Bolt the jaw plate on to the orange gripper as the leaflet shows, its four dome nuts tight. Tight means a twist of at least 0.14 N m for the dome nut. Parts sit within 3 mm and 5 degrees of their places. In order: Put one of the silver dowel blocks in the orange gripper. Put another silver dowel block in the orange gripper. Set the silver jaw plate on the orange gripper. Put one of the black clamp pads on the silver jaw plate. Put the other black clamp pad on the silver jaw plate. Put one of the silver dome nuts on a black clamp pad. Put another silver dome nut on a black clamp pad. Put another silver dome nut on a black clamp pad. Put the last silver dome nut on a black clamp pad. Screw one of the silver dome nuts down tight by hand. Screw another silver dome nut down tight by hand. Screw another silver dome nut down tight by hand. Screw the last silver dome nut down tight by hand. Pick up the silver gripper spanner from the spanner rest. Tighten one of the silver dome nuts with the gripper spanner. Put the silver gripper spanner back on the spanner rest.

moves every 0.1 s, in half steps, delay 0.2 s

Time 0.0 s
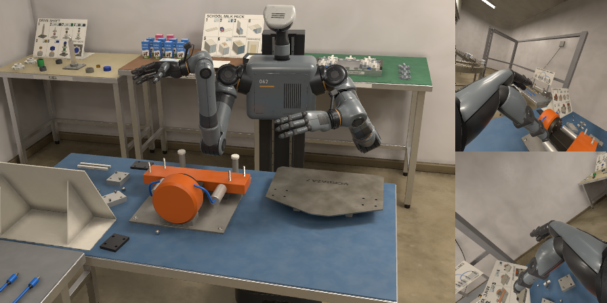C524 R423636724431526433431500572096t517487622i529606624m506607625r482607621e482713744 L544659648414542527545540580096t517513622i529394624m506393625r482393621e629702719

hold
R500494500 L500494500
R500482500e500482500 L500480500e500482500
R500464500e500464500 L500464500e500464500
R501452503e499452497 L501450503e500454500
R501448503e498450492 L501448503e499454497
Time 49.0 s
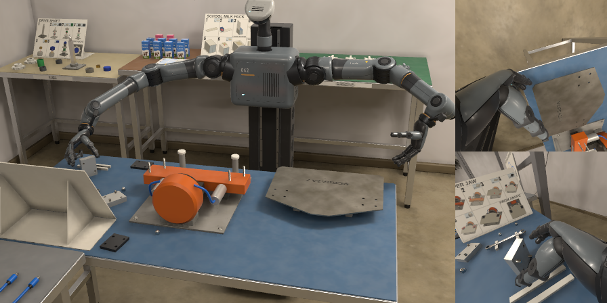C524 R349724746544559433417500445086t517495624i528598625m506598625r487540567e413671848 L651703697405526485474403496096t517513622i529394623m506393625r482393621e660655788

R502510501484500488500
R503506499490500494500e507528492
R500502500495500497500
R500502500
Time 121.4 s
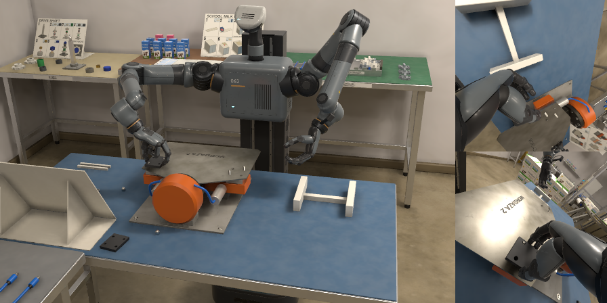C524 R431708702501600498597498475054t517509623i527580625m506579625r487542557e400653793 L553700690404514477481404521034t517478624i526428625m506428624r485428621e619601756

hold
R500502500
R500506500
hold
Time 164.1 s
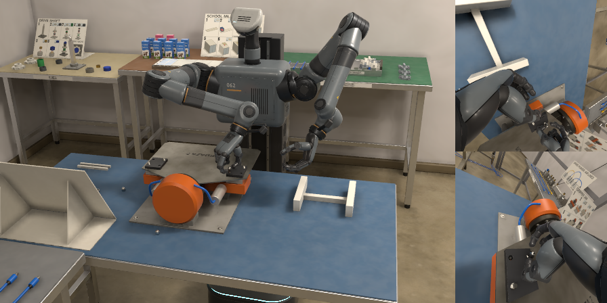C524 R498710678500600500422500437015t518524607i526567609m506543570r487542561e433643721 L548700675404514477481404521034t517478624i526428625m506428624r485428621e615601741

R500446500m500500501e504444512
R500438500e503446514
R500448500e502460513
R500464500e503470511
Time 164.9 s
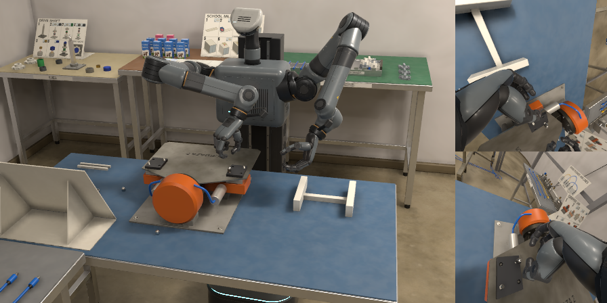C524 R499695679500600500423500437013t517526607i526567609m506543575r487540567e434630725 L548700675404514477481404521034t517478624i526428625m506428624r485428621e614601742

B507500500
B522500500
B537500500
B546500500
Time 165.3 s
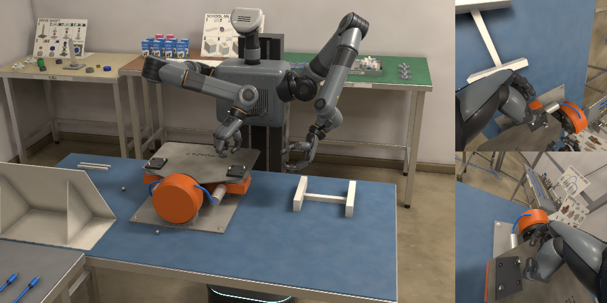C524 R498695678500600499423499437013t517526607i526567609m506543575r487540567e434630724 L548700674404514477481404521034t517478624i526428625m506428624r485428621e614601741

B547500500
B539500500
B524500500
hold
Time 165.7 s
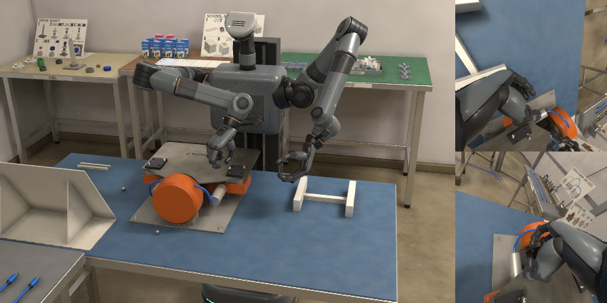C524 R492696657500600500423500437013t517526607i526567609m506543575r487540567e429630707 L542701654404514477481404520034t517478624i526428625m506428624r485428621e609601724

hold
hold
hold
R499502495
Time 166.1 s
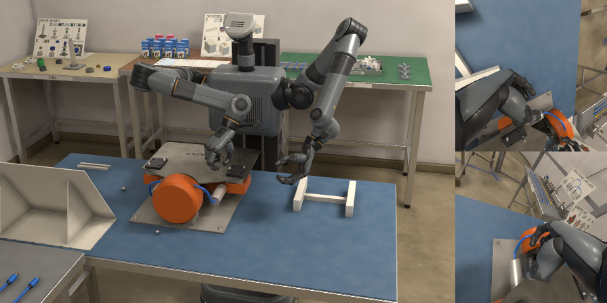C524 R492695655500600500423500437013t517526607i526567609m506543575r487540567e427630701 L541700652404514477481404521034t517478624i526428625m506428624r485428621e607601718

hold
hold
hold
hold
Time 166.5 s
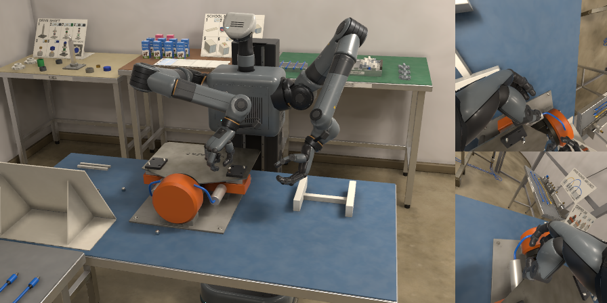C524 R491695655500600500423500437013t517526607i526567609m506543575r487540567e427630701 L541701651404514477481404521034t517478624i526428625m506428624r485428621e608601718

hold
R498482499496492500500
R499462502489484498500
R499440502484478495500
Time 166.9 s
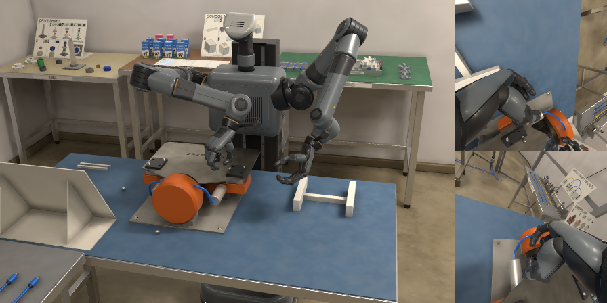C524 R492695655500600500423500436013t517526607i526567609m506543575r487540567e427630701 L541701652404514477481404521034t517478624i526428625m506428624r485428621e608601718

R497428501482472496500
R496422500480468497500
R496422500479468499500e458476550
R495422497481468500500e463478550
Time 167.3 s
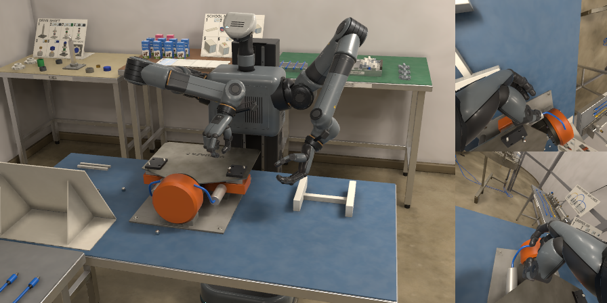C524 R491681655503599487436492424013t517526607i526567609m506543575r487540567e421626707 L541700652404514477481404521034t517478624i526428625m506428624r485428621e608601718

R492422493483466501500e462486552
R482434480481468505500
R470450465480470506500
R456468450480470509500
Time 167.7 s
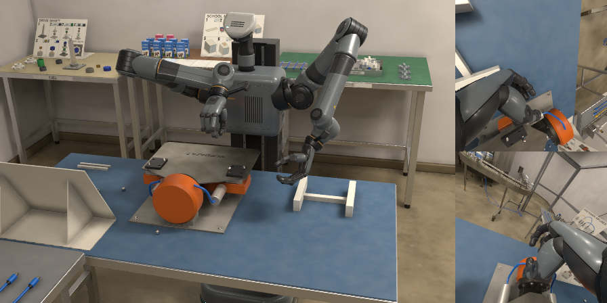C524 R490664653506596474457480412013t517526607i526567609m506543575r487540567e412622718 L541700652404514477481404521034t517478624i526428625m506428624r485428621e608601718

R444482438481472512500
R433492429484472514500
R426500425488472516500e470524538
R424504426490472517500e475520534
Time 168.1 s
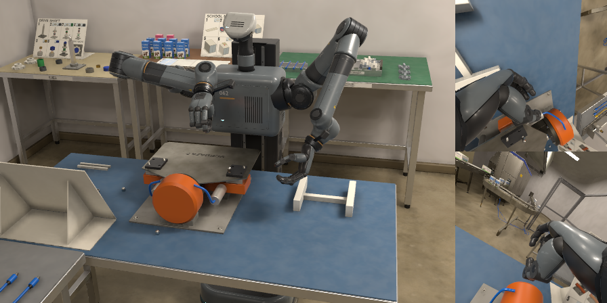C524 R480658642505592462478464409013t517526607i526567609m506543575r487540567e404625727 L541700652404514477481404521034t517478624i526428625m506428624r485428621e608601718

R422504432493472519500e481516528
R420504442495470520500
R425502454496468521500
R429502471499468521500
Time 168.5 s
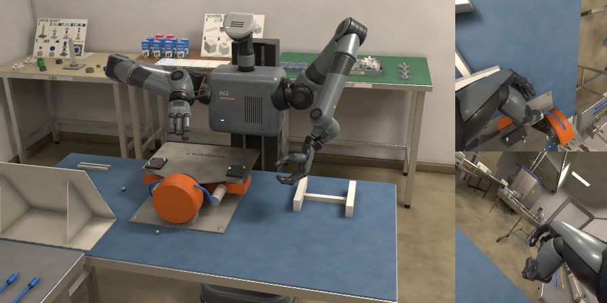C524 R463657626500590457504457410013t517526607i526567609m506543575r487541567e399630734 L541700652404514477481404521034t517478624i526428625m506428624r485428621e607601718

R434502486499470521500
R441504497501468522500
R449514504502468520500
R458528507503468518500
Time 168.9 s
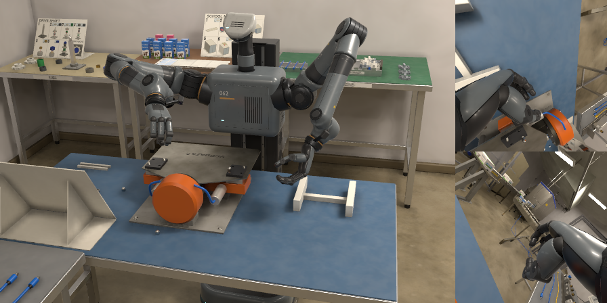C524 R448658621496590456531459414013t517526607i526567609m506543575r487540567e396631740 L541700652404514477481404521034t517478624i526428625m506428624r485428621e607601718

R470548507503468518500
R482568506505466519500
R492582505506464518500e500508488
R498590503506464518500e501512479
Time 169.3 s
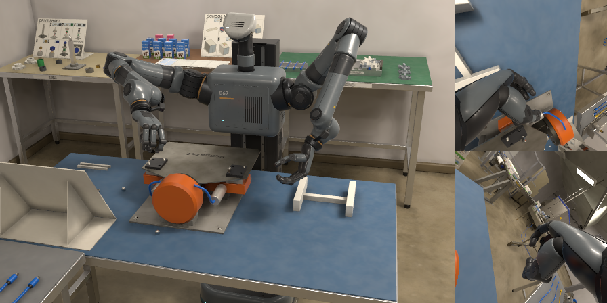C524 R440665622493589456556467424013t517526607i526567609m506543575r487541567e395630744 L541700652404514477481404521034t517478624i526428625m506428624r485428621e607601718

R499592502507466516500e500520472
R499592502511466513500
R499590502513466513500
R497586501514466511500
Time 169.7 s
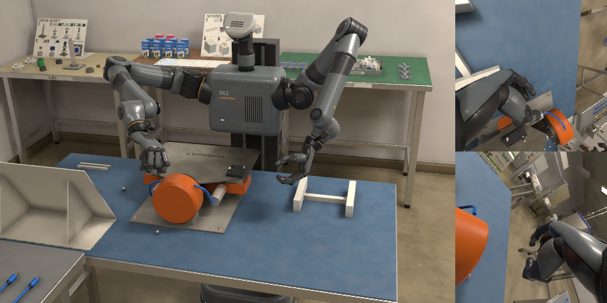C524 R439685623493591459576478439013t517526607i526567609m506543575r487541567e395634740 L541700652404514477481404521034t517478624i526428625m506428624r485428621e608601718

R498582499517466510500
R500580500518468509500
R500578500519468507500e522538445
R498576499522468506500
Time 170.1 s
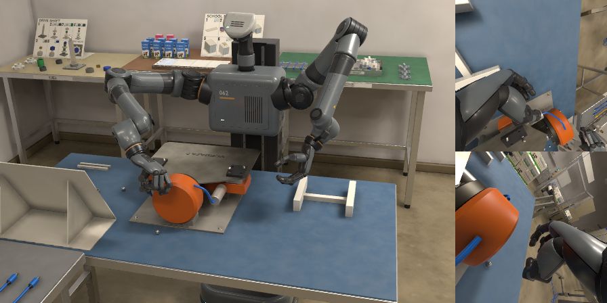C524 R439703623495594468591491459013t517526607i526567609m506543575r487540567e396642731 L541700652404514477481404521034t517478624i526428625m506428624r485428621e608601718

R497572498523470505500
R497570498524472503500
R498568499525472501500
R499560497523476500500
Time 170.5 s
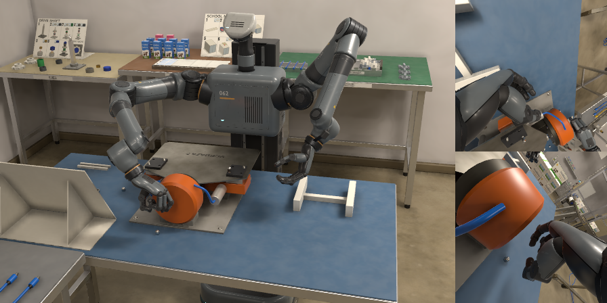C524 R438720623498598482598499479013t517526607i526567609m506543575r487541567e402652719 L541700652404514477481404521034t517478624i526428625m506428624r485428621e607601718

R499550497519480500500
R499538497513486501500e546526463
R500526500509492501500e532514478
R500512500e515504490
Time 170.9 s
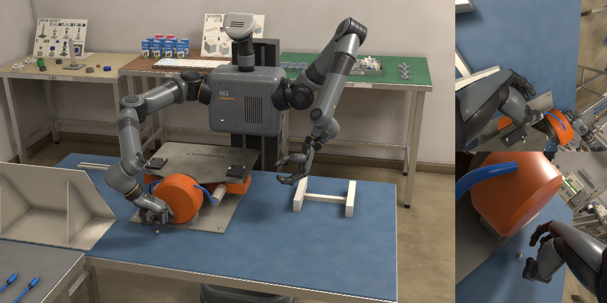C524 R438732623500600498600500497013t517526607i526567609m506543575r487541567e412662707 L541701652404514477481404521034t517478624i526428625m506428624r485428621e607601718

R500504500
hold
hold
hold
R499506506
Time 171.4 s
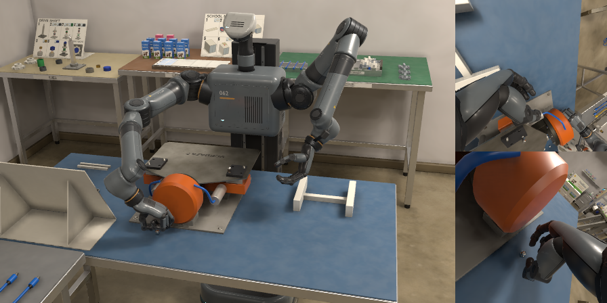C524 R438735623500600500600500499013t517526607i526567609m506543575r487541567e417664703 L541700652404514477481404521034t517478624i526428625m506428624r485428621e608601718

R498516511
R497524512
R499528509
R500522504
R500514500
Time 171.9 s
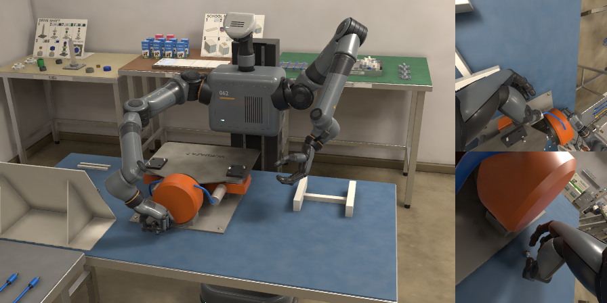C524 R438738624500600500600500499013t517526607i526567609m506543575r487540567e415665704 L541700652404514477481404521034t517478624i526428625m506428624r485428621e608601718

R500506500
R499504502
hold
hold
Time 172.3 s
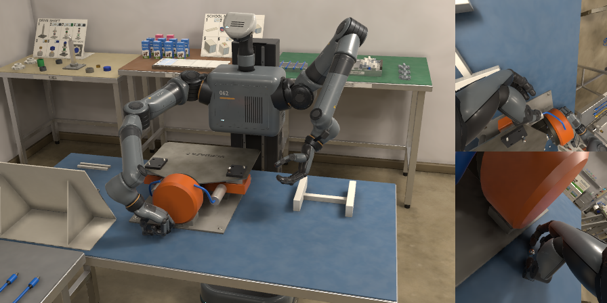C524 R438741625500600500600500499013t517526607i526567608m506543575r487541567e416667704 L541700652404514477481404521034t517478624i526428625m506428624r485428621e608601718

hold
Rt500504501i500496501
hold
Rt500504500i500496500
Ri500495500
Rt500502500i500495500
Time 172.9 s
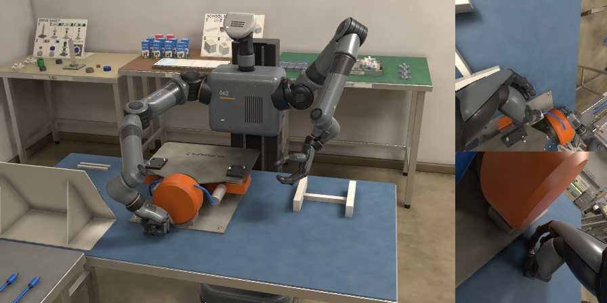C524 R438741625500600500600500499008t517529608i525564609m506543575r487540567e416667704 L541700652404514477481404521034t517478624i526428625m506428624r485428621e608601718

hold
Rt500502500i500496500
Rt500502500i500496500
Rt499500500i500500501
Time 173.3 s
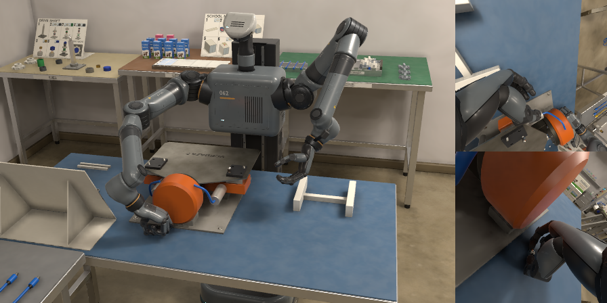C524 R438741625500600500600500499004t518531607i525559609m506543575r487540567e416667704 L541700652404514477481404521034t517478624i526428625m506428624r485428621e608601718

Rt500500499i500499499
Rt501503498i500497498m500500498r500500497
Rt501505498i500495497m500500497
Ri500496498m500500497r500500497
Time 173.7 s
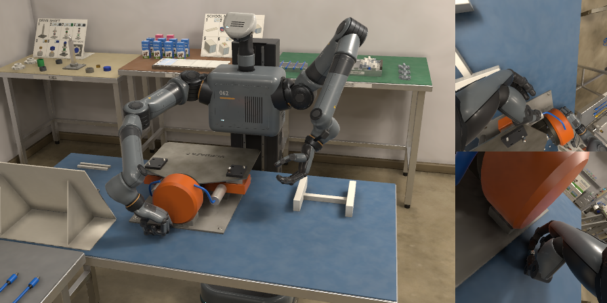C524 R438741625500600500600500499003t517531607i525557608m506543574r487541567e416667704 L541700652404514477481404521034t517478624i526428625m506428624r485428621e608601718

Rt500505499i499495498m500500497r500500497
Rm500500497r500500497
Rm500500497r500500497
Rt501505499m500500497r500500497
